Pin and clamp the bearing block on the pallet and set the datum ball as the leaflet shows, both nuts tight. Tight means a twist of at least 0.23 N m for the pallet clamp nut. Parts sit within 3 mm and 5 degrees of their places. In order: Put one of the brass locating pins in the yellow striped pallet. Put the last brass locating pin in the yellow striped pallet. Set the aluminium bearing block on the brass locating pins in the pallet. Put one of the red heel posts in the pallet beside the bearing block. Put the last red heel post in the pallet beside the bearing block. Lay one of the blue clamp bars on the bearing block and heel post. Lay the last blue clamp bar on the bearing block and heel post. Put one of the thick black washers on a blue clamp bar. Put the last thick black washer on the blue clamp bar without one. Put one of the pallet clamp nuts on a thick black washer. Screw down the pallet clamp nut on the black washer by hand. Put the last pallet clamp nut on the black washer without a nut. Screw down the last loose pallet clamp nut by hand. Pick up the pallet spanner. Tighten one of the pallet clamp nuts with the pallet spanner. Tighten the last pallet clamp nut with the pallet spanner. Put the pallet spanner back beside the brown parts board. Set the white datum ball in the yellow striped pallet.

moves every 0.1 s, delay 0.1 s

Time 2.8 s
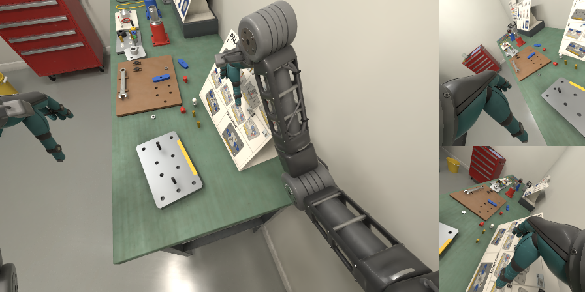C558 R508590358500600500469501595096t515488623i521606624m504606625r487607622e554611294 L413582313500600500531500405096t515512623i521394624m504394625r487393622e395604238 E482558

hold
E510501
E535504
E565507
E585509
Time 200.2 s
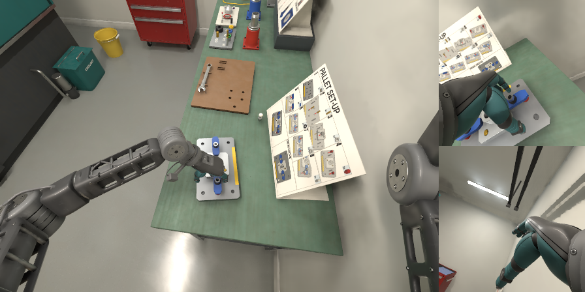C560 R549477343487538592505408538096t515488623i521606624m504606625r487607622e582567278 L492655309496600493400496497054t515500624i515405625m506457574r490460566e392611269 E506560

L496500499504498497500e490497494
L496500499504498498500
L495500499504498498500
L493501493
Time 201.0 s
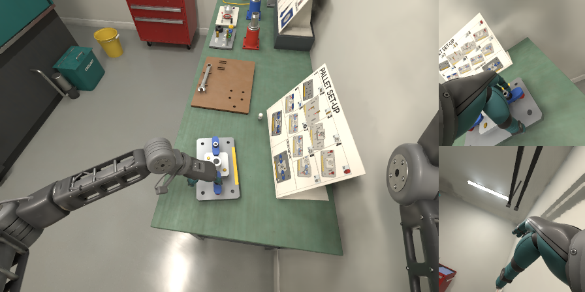C560 R549477343487538592505408538096t515488623i521606624m504606625r487607622e582567278 L486655305500600500400500494055t515500624i515404625m506457574r490460566e383609263 E506560

L491500504
L493500508i499503500
L495500512i498502500
L497500515
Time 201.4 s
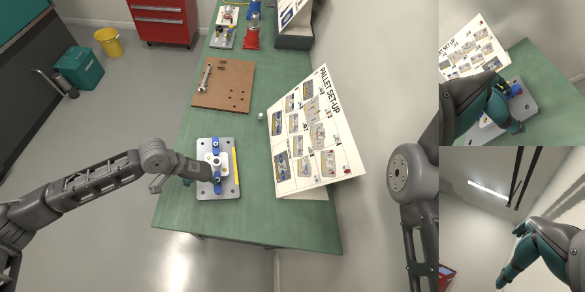C560 R549477343487538592505408538096t515488623i521606624m504606625r487607622e582567278 L483655306501600500400501495054t515500624i518406626m506457574r490460566e382608262 E506560

L500500517i497501500
L506500514i496497499
L510500506
L509501500i499497500
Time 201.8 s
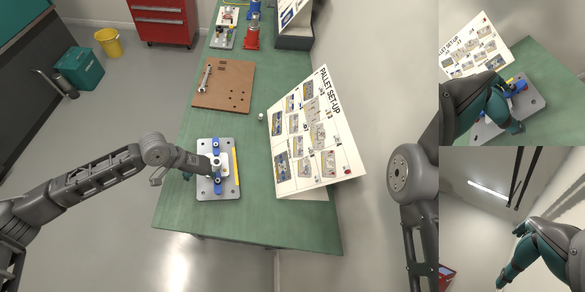C560 R549477343487538592505408538096t515488623i521606624m504606625r487607622e582567278 L484655312501600500400501494053t515501624i514409626m506457574r490460566e385608265 E506560

L508500496i501496500
L507500492
L505500488i502499500
L502501485i503499500
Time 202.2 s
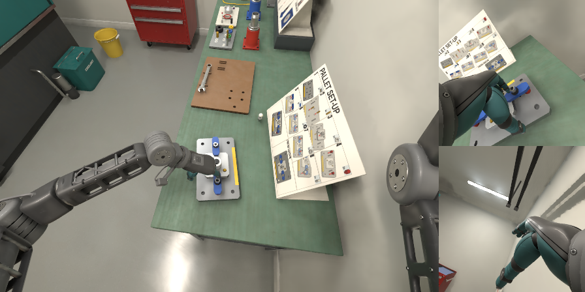C560 R549477343487537592505408538096t515488623i521606624m504606625r487607622e582567277 L487655311500600500400500493055t516501624i512405625m506457574r490460566e386609265 E506560

L498502484i504502500
L493501488i504505501
L491500494i503506501
L491500500i501505501
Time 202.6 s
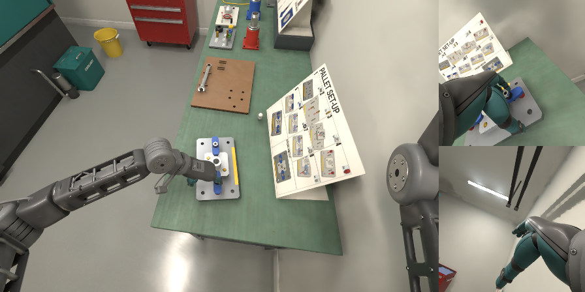C560 R549477343487538592505408538096t515488623i521606624m504606625r487607622e582567278 L486655305500600500400500494055t515501624i517404625m506457574r490460566e383609263 E506560

L492501503
L493500507i499502500
L495500511i498500500
L499500513i498498500
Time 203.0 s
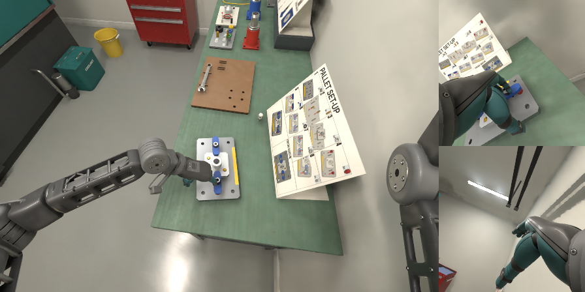C560 R549477343487538592505408538096t515488623i521606624m504606625r487607622e582567278 L483655307500600500400500494052t515501624i517409626m506457574r490460566e382608262 E506560

L502500513i497496500
L506500510i498495499
L509500506i498495499
L510500501i499494499
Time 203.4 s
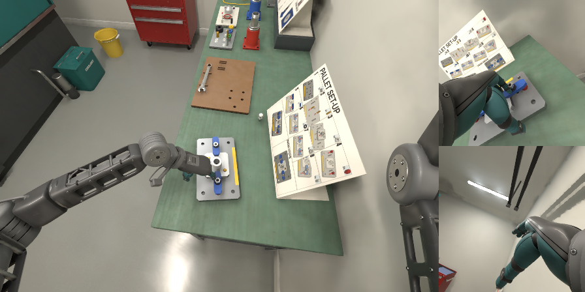C560 R549477343487538592505408538096t515488623i521606624m504606625r487607622e582567278 L484656312500600500400500494052t516501624i514409626m506457574r490460566e385609264 E506560

L509500496i500495499
L506500491
L505500488
L502501485i503499500
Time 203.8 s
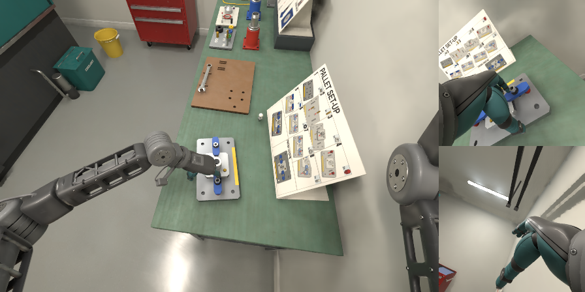C560 R549477343487537592505408538096t515488623i521606624m504606625r487607622e582567277 L487655310500600500400500493056t515501624i512403624m506457574r490460566e386610265 E506560

L498501485i504502501
L494501489i504505501
L492501494i502507502
L491500499i501507501
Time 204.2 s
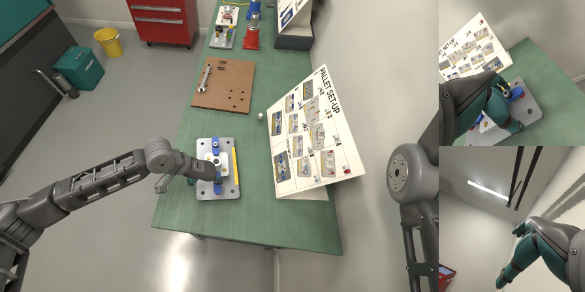C560 R549477343487538592505408538096t515488623i521606624m504606625r487607622e582567278 L486656305500600500400500494056t515501624i516403625m506457574r490460566e384609263 E506560

L491500503i500504501
L493500507i499503501
L496500511i498501500
L499500513i498499500
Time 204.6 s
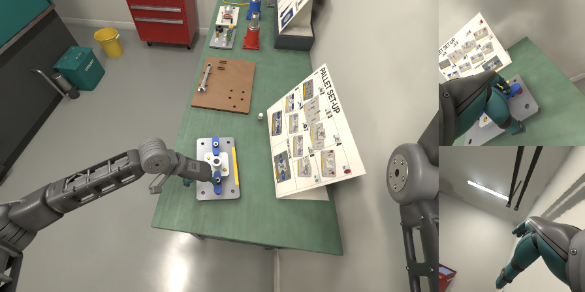C560 R549477343487538592505408538096t515488623i521606624m504606625r487607622e582567278 L483656307500600500400500494052t515501624i517409626m506457574r490460566e383608262 E506560

L502499514i497496499
L506500510
L508500505i499495499
L509500500i499494499e505499506
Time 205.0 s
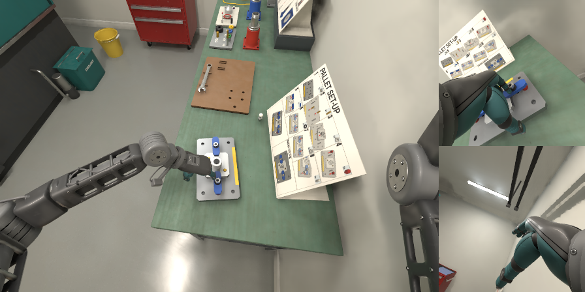C560 R549477343487538592505408538096t515488623i521606624m504606625r487607622e582567278 L484656312500600500400500494052t516501624i514410626m506457574r490460566e385609264 E506560

L510500496i500494499
L507500492i501497499
L505500489
L503501490i503499500
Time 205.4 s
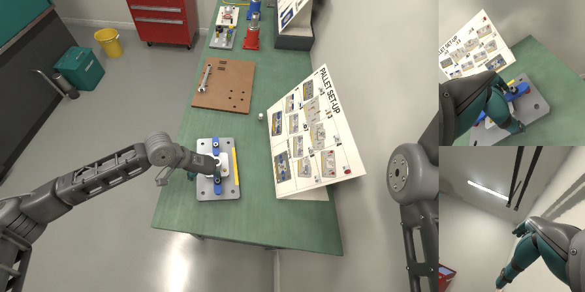C560 R549477343487537592505408538096t515488623i521606624m504606625r487607622e582567278 L487655310500600500400500493056t515501624i512403624m506457574r490460566e386609265 E506560

Li504502501
Li503504501
Li502506501
Li502507502
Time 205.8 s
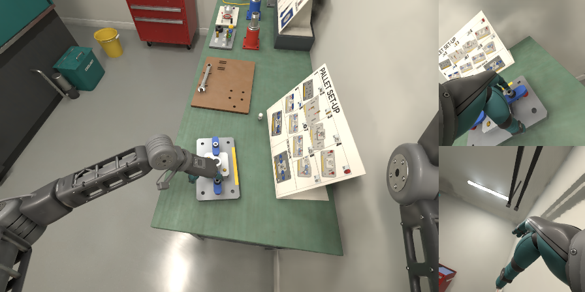C560 R549477343487538592505408538096t515488623i521606624m504606625r487607622e582567278 L488655309501600500400501494057t515501624i515401624m506457574r490460566e386609265 E506560

hold
Li501508502
Li501509502
Li500509502
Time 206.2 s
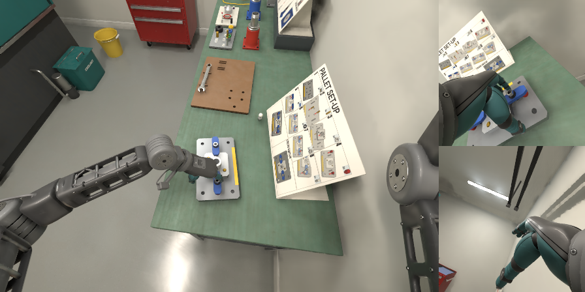C560 R549477343487538592505408538096t515488623i521606624m504606625r487607622e581567278 L488655309501600500400501494056t515501624i516402625m506457574r490460566e386609265 E506560

L496501495i500510501
L495501491i500510501
L492501490i501511501
L490501493
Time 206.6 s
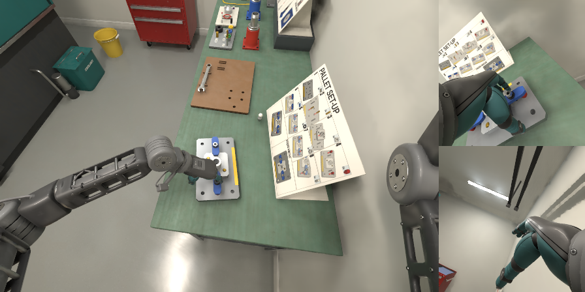C560 R549477343487538592505408538096t515488623i521606624m504606625r487607622e581567278 L487655306501600500400501494055t515501624i516404625m506457574r490460566e384609264 E506560

L489500499i499509501
L490500504i499503500
L493500506i499495500
L495501509i499493499
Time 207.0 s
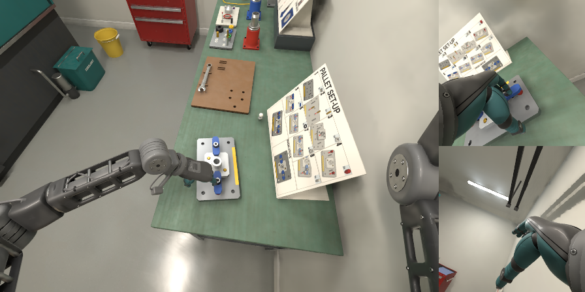C560 R549477343487538592505408538096t515488623i521606624m504606625r487607622e582567278 L483655306501600500400501494050t516501624i516413626m506457574r490460566e382608262 E506560

L498500511i499494499
L502500512i500495499
L506500510i500495499
L509500506i500494499
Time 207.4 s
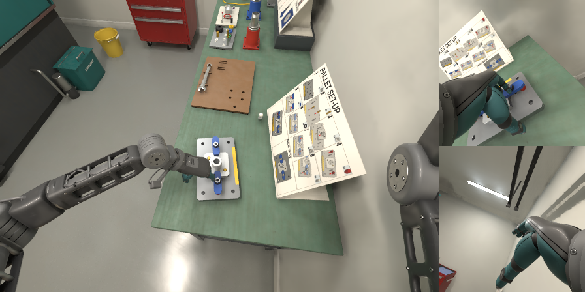C560 R549477343487538592505408538096t515488623i521606624m504606625r487607622e582567278 L483656311500600500400500494052t515501624i515410626m506457574r490460566e384608264 E506560

L510500501
L510500496i500492499
L509500491i501493499
L507500488i501493499
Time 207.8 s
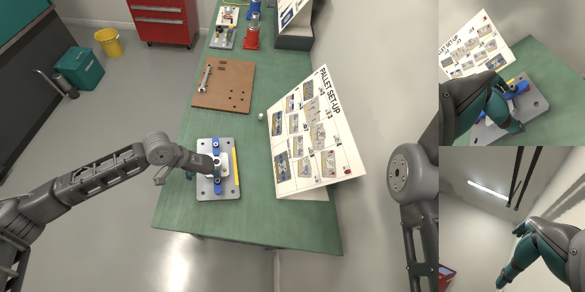C560 R549477343487537592505408538096t515488623i521606624m504606625r487607622e582567278 L486656311500600500400500493054t515501624i513406625m506457574r490460566e386609265 E506560

L503501485
L498502485i503501501
L494501489i503505502
L493500494i501506502
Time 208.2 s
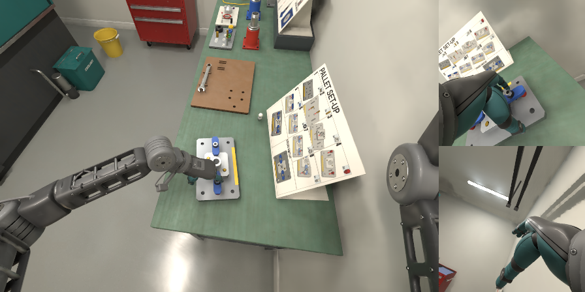C560 R549477343487538592505408538096t515488623i521606624m504606625r487607622e582567278 L487656306500600500400500494058t515501624i515399624m506457574r490460566e384609263 E506560

L492500499i500507501
L491500502i499505501
L493500506i499504500
L495500510
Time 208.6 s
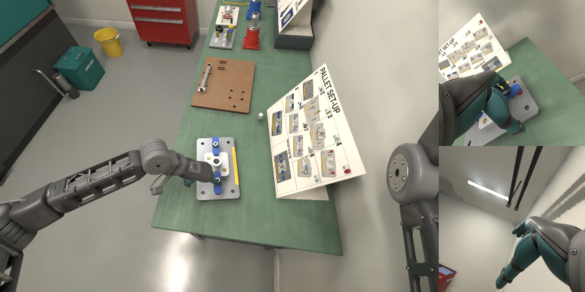C560 R549477343487538592505408538096t515488623i521606624m504606625r487607622e582567278 L483656306500600500400500494054t515501624i517406626m506457574r490460566e382608262 E506560

L498500514i498502500
L501500515
L505500512i497497499
L509500506i498496499
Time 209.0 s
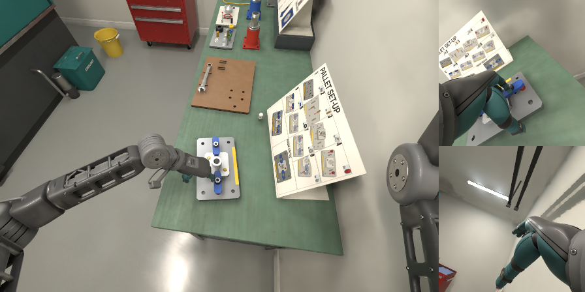C560 R549477343487537592505408538096t515488623i521606624m504606625r487607622e582567278 L483656311501600500400501494052t516501624i516410626m506457574r490460566e384608264 E506560

L509500500i498495499
L509500496i499494499
L509501492i500493499
L507501488i502493499
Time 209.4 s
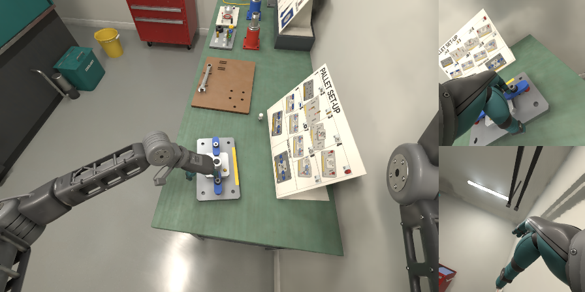C560 R549477343487537592505408538096t515488623i521606624m504606625r487607622e582567278 L486656311500600500400500493052t516501624i512409625m506457574r490460566e386609265 E506560

L503501485i503494500
L499501484i504498500
L495501488i504503501
L492501494i503506502
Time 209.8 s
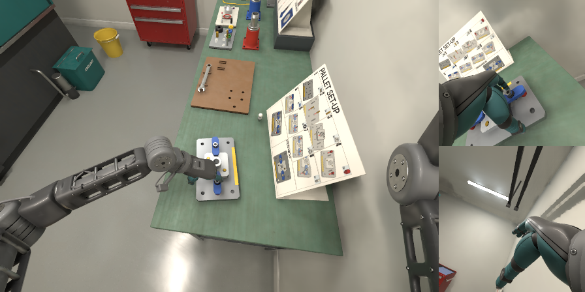C560 R549477343487538592505408538096t515488623i521606624m504606625r487607622e581567278 L487656306501600500400501494058t515501624i515399624m506457574r490460566e384609263 E506560

L491500499i501506501
L491500502i500506501
L493500506i499506501
L495500510
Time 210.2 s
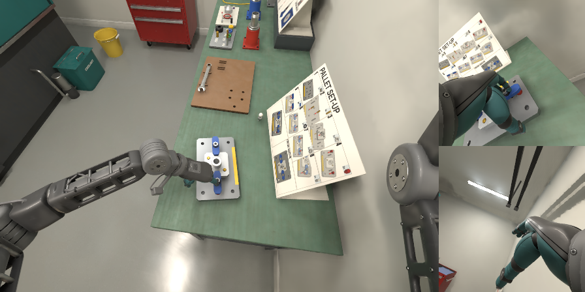C560 R549477343487538592505408538096t515488623i521606624m504606625r487607622e582567278 L483656306500600500400500494054t515501624i517406625m506457574r490460566e382608262 E506560

L499500512i498501500
L501500514i498500500
L504500513
L509500507i497495499
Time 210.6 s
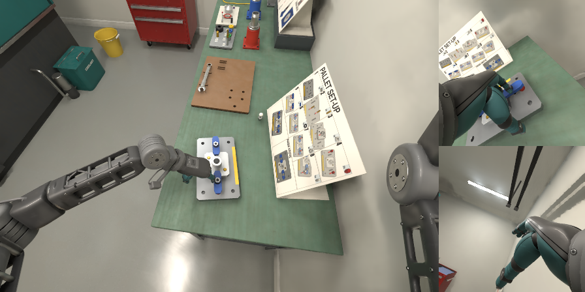C560 R549477343487538592505408538096t515488623i521606624m504606625r487607622e582567278 L483656310500600500400500494051t516501624i517411626m506457574r490460566e384608264 E506560

L510500501
L510500496i498493498
L509500492i499492498
L507501488i501492499
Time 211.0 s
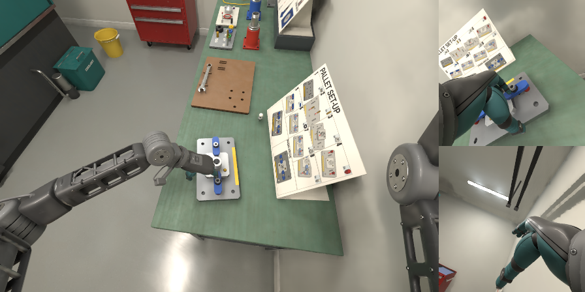C560 R549477343487537592505408538096t515488623i521606624m504606625r487607622e582567278 L486656311500600500400500493052t516501624i513409625m506457574r490460566e386609265 E506560

L503501485
L499501484i504498500
L495501488i504503501e492495496
L492501493i503506502
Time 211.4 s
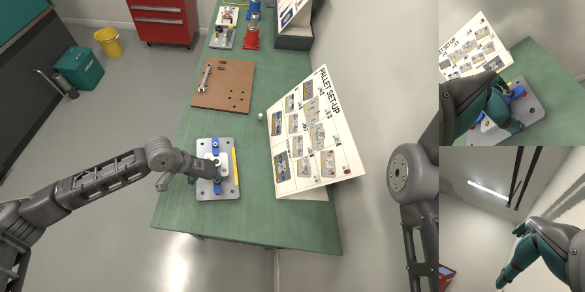C560 R549477343487538592505408538096t515488623i521606624m504606625r487607622e581567278 L487656306501600500400501494058t515501624i514398623m506457574r490460566e384609263 E506560

L491500499i501507502
L492500502i500506501
L493500507i499506501
L494500510
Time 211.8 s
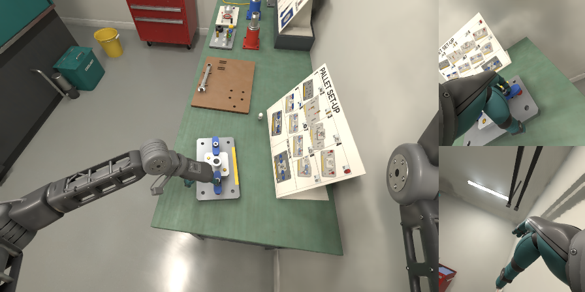C560 R549477343487538592505408538096t515488623i521606624m504606625r487607622e582567278 L484656306501600500400501494055t515501624i517405625m506457574r490460566e382608262 E506560

L497500514
L500500516i496503500
L504500515i494501499
L509501509i495497499
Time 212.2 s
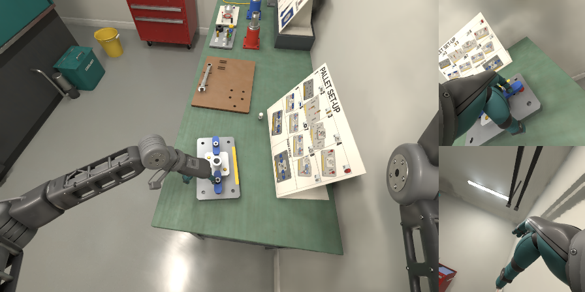C560 R549477343487538592505408538096t515488623i521606624m504606625r487607622e582567278 L483656310501600500400501495052t515501624i517410626m506457574r490460566e384608264 E506560

L510500501i498495499
L508500496i500496500
L508500492i501494499
L508500488i502493499
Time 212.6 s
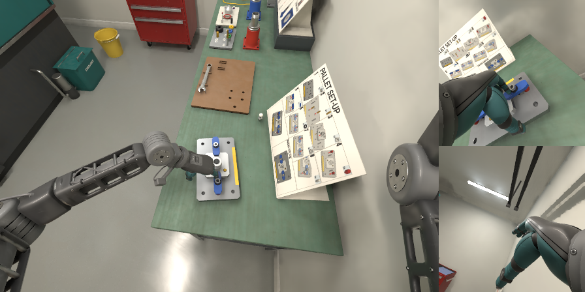C560 R549477343487537592505408538096t515488623i521606624m504606625r487607622e582567278 L486656311500600500400500493052t516501624i513410626m506457574r490460566e386609265 E506560

L505500485
L501501482i504494500
L496502484i505500501
L492502491i504505502
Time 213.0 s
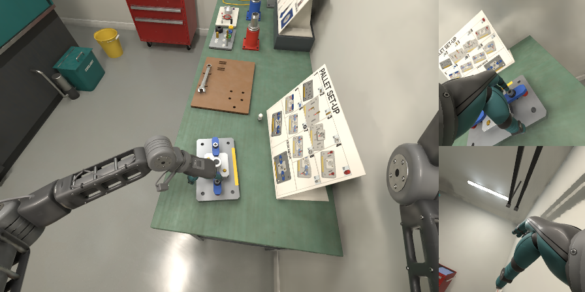C560 R549477343487538592505408538096t515488623i521606624m504606625r487607622e581567278 L487656306501600500400501493058t515501624i514399624m506457574r490460566e384609263 E506560

L491500499i502505501
L492500503i501505501
L493500506
L495500510i499503500
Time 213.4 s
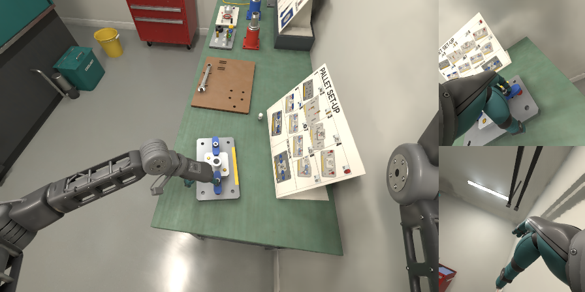C560 R549477343487538592505408538096t515488623i521606624m504606625r487607622e582567278 L484656306501600500400501494054t515501624i518405626m506457574r490460566e382608262 E506560

L498500512i499502500
L501500514i496501500
L504500514i494499500
L508501510i494496499
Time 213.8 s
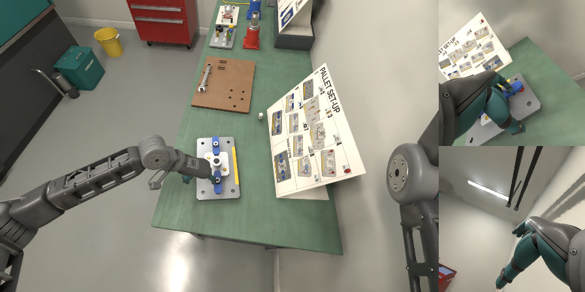C560 R549477343487538592505408538096t515488623i521606624m504606625r487607622e582567278 L483656310501600500400501495052t515501624i518410626m506457574r490460566e384608264 E506560

L511500502i497494499
L510500496i498494499
L508500492i500495499
L507500489i501495499
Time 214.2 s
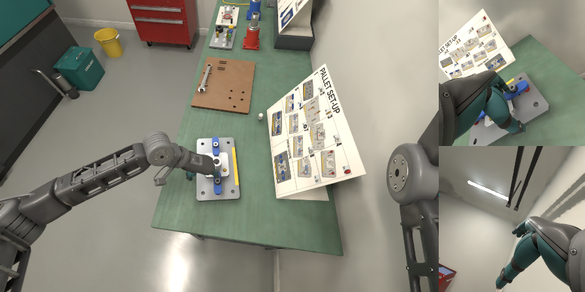C560 R549477343487537592505408538096t515488623i521606624m504606625r487607622e582567278 L486656311500600500400500494053t516501624i512408626m506457574r490460566e386609265 E506560

L505500490i503495499
L502501492i504498500
Li504502501
Li504504501
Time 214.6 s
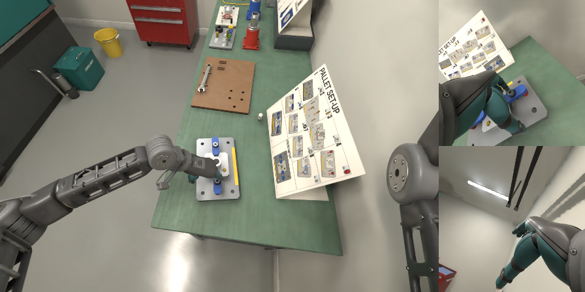C560 R549477343487538592505408538096t515488623i521606624m504606625r487607622e582567278 L487656309501600500400501493057t515501624i513400624m506457574r490460566e386609265 E506560

Li503506501
Li502507502
Li502508502
Li501509502
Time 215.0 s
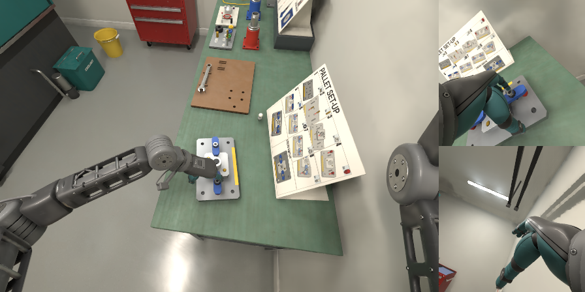C560 R549477343487538592505408538096t515488623i521606624m504606625r487607622e581567278 L488656309501600500400501494057t515501624i516400624m506457574r490460566e386609265 E506560

Li501510502
Li500510502
Li500511502
Li500511502
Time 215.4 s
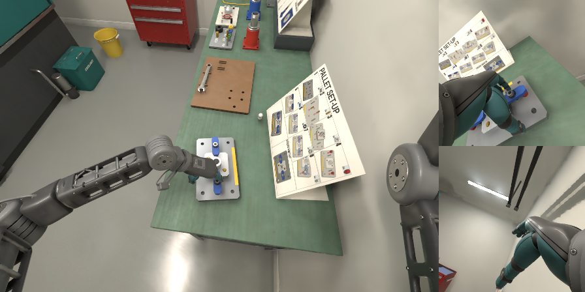C560 R549477343487538592505408538096t515488623i521606624m504606625r487607622e581567278 L488656309501600500400501494056t515501624i515402625m506457574r490460566e386609265 E506560

L497501496i501512501
L496501492i501512501
L493501490i501513501
L490501492
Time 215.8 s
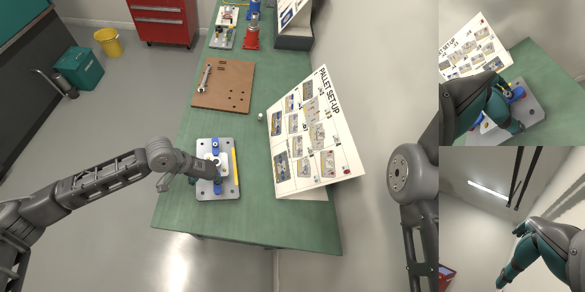C560 R549477343487538592505408538096t515488623i521606624m504606625r487607622e581567278 L487656306501600500400501494054t515501624i517406625m506457574r490460566e385609264 E506560

L490500498
L491500502i499504501
L493501504i499497500
L494501507i499492499
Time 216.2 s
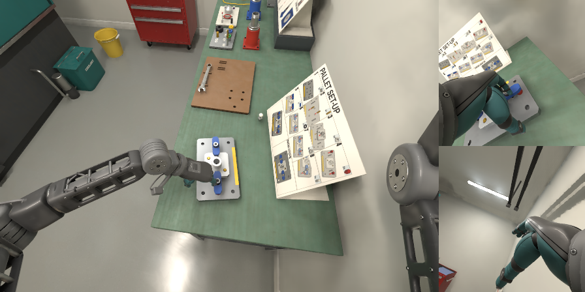C560 R549477343487538592505408538096t515488623i521606624m504606625r487607622e582567278 L483656306501600500400501494050t516501624i516414626m506457574r490460566e382608262 E506560

L497500511i499492499
L500499512
L504500511i500495499
L508500507i500495499
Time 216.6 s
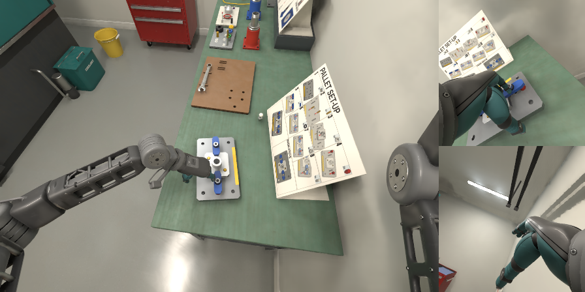C560 R549477343487538592505408538096t515488623i521606624m504606625r487607622e582567278 L483656310500600500400500494052t515501624i515410626m506457574r490460566e384608263 E506560

L510500503i500494499
L510499498i500491499
L509499493i500491499
L508500489i501491499
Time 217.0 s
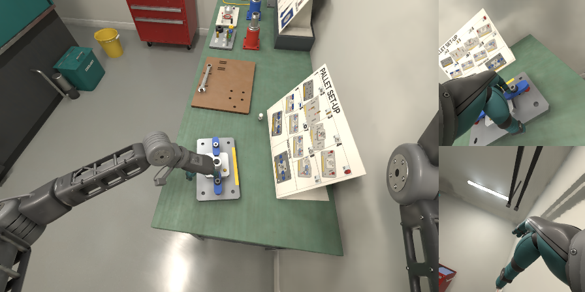C560 R549477343487537592505408538096t515488623i521606624m504606625r487607622e582567278 L486656311500600500400500493054t515501624i513407625m506457574r490460566e386609265 E506560

L506501486
L502501484i504498500
L496501487
L493500493i502504501
